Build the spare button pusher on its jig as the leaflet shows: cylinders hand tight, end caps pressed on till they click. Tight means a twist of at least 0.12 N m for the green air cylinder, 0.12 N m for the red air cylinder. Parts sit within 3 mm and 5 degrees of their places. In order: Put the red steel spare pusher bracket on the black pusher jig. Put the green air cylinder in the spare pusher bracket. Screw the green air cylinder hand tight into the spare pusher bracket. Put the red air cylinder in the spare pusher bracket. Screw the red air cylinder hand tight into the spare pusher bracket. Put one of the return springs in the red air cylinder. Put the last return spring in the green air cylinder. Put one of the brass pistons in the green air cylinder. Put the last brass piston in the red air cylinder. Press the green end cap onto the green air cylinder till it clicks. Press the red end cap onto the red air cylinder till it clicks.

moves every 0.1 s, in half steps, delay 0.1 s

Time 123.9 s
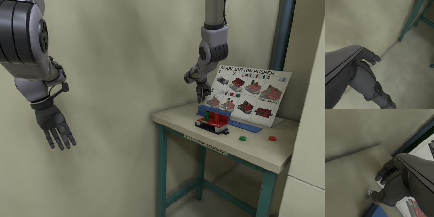C518 R561583547500600500548500587026t515527624i522567625m505568625r489540566l473538559e549506449 L420580403547579461526446420096t515512623i526395624m505394625r484394622l460398603e436498335

hold
R497520497501502502500
R496538495
R496546495
R497536500
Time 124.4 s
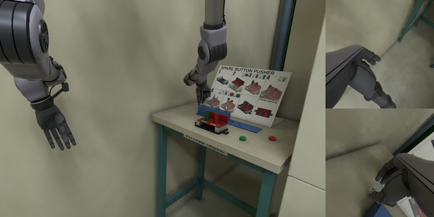C518 R561587546500600500549500587026t515527624i522567625m505568625r489540566l473538559e547506450 L420580403547579461526446420096t515512623i526395624m505394625r484394622l460398603e436498335

R499520498
R499508498
hold
Rt500501500m500499500
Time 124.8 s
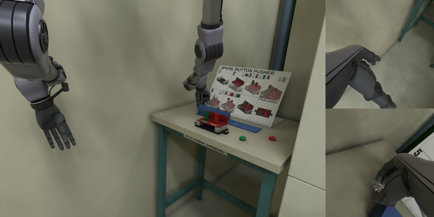C518 R561591546500600500549500587026t515527624i522567625m505568625r489540566l473538559e545505452 L420580403547579461526446420096t515512623i526395624m505394625r484394622l460398603e436498335

Rt500504500i500497500m500496500
Rm500496500
Rt500504500i500497500m500496500
Rt500503500i500497500m500496500
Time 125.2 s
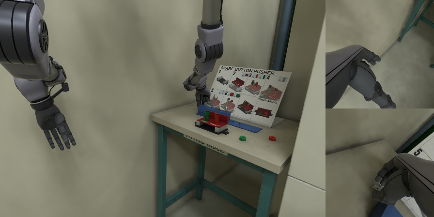C518 R561591546500600500549500587019t515530624i522565625m505564625r489540566l473538559e545505452 L420580403547579461526446420096t515512623i526395624m505394625r484394622l460398603e436498335

Rt500503500i500497500m500496500
Rt500503500i500496500m500495500
Rt500503500i500496500m500495500
Rt500503500i500496500m500495500
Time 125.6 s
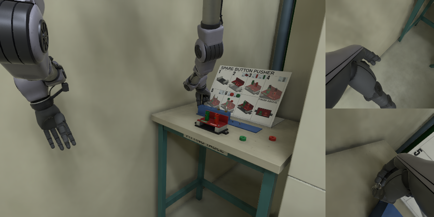C518 R561591546500600500549500587011t515534624i522561625m505559625r489540566l473538559e545505452 L420580403547579461526446420096t515512623i526395624m505394625r484394622l460398603e436498335

Rt500503500i500496500m500495500
Rt500499500i500496500m500495500
Rt500501500i500500499m500499500
R500500500t500507498i500499499m500499498r500500499l500500499
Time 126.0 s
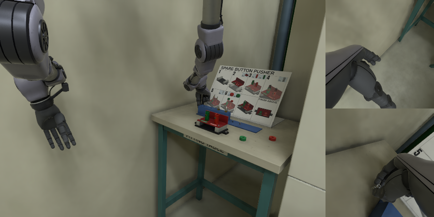C518 R561591546500600500549500587007t515534625i521557625m505554626r489540566l473538559e545505452 L420580403547579461526446420096t515512623i526395624m505394625r484394622l460398603e436498335

Rt500510497m500499498r500500497l500500497
Rt500508498i500498500m500497499
R500498500t501506498i500496499m500496498r500500497l500500498
R501484502t501505499r500500497l500500498
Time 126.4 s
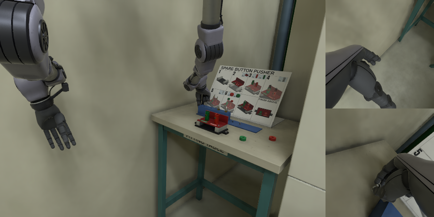C518 R561591546500600500549500587005t515537624i521559625m505555626r489540563l473538557e545505452 L420580403547579461526446420096t515512623i526395624m505394625r484394622l460398603e436498335

R503466500m500496498l500500498
R502440493r500500497l500500498
R499424477
R497422453t500506498i500497499m500497499r500501498l500501498
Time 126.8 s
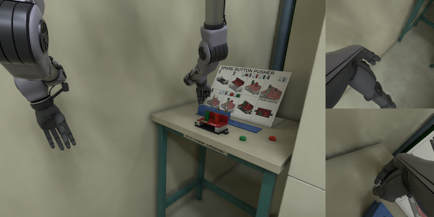C518 R561583545500600501549499587005t516536624i521558625m505554625r489540559l473538554e548506448 L420580403547579461526446420096t515512623i526395624m505394625r484394622l460398603e436498335

R496436433
R493458414
R493474404
R492488397r500501499l500501499
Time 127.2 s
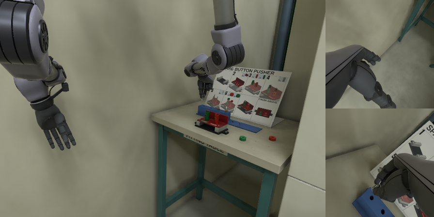C518 R560570530500600501549499587005t515537624i521558625m505554625r488541558l473538553e557508431 L420580403547579461526446420096t515512623i526395624m505394625r484394622l460398603e436498335

R492492397498500501500
R492494397
R493494399
R495492400
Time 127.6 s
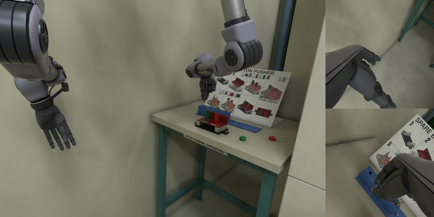C518 R558569509500600500549500587005t515537624i521558625m505554625r488542557l472539552e562507410 L420580403547579461526446420096t515512623i526395624m505394625r484394622l460398603e436498335

R495490397
R493492399
R493498404
R494514434
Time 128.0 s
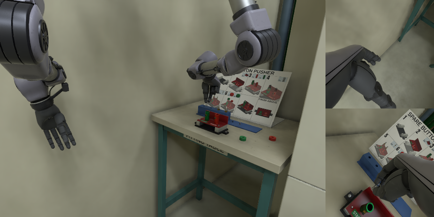C518 R557567488500600500549500587005t515537624i521558625m505554625r488542557l472539552e563502391 L420580403547579461526446420096t515512623i526395624m505394625r484394622l460398603e436498335

R497528466
R499522490
R500510497
R500502500
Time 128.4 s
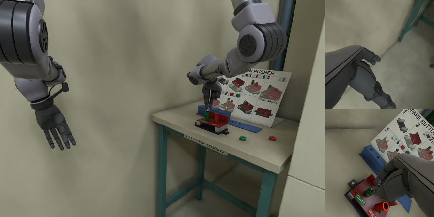C518 R556570481500600500549500587005t515537624i521558625m505554625r488542557l472539552e562500383 L420580403547579461526446420096t515512623i526395624m505394625r484394622l460398603e436498335

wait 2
R502502499
R504506499
R504510499
R503510500
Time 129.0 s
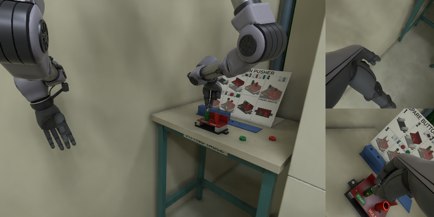C518 R556571481500600500549500587005t515537624i521558625m505554625r488542557l472539552e562500383 L420580403547579461526446420096t515512623i526395624m505394625r484394622l460398603e436498335

R500510500
R499510498
R497510500
R498510501
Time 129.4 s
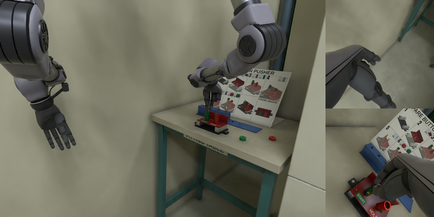C518 R557573481500600500549500587005t515537624i521558625m505554625r488542557l472539552e561500383 L420580403547579461526446420096t515512623i526395624m505394625r484394622l460398603e436498335

hold
hold
hold
hold
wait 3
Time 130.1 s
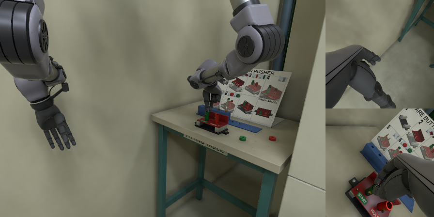C518 R557575481500600500549500587005t515537624i521558625m505554625r488542557l472539552e561500384 L420580403547579461526446420096t515512623i526395624m505394625r484394622l460398603e436498335

Rt500503499i500498499m500498499
Rt499500500i500499500m500499500
Rt500499500i500501500m500501500
hold
Rt500499500i500502500m500502500
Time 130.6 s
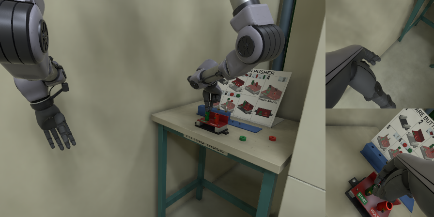C518 R557575481500600500549500587007t515535624i521558625m505555626r488542557l472539552e561500384 L420580403547579461526446420096t515512623i526395624m505394625r484394622l460398603e436498335

Ri500502500
Rt500497500i500503500m500504500
Rm500505500r500499502l500499502
Rr500499505l500499504
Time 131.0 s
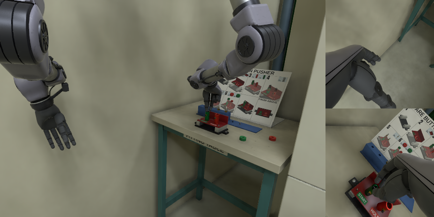C518 R557575481500600500549500587011t515534624i522561625m505558625r488542557l472539552e561500384 L420580403547579461526446420096t515512623i526395624m505394625r484394622l460398603e436498335

Rr500499505l500498505
Rm500501500r500499505l500499505
Rr500499504
Rl500500502
